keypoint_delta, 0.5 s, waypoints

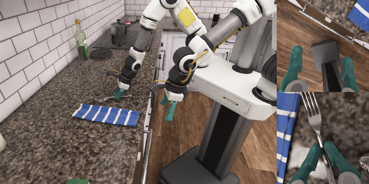R -109 528 749, -45 88 -12, -26 0 96, 7. L 101 405 488, -21 98 -1, -9 -1 100, 72. Camera 557, 0 56 83, 100 0 0

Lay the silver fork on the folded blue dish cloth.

R488463406491500534505500523 L501500500500500501500499501
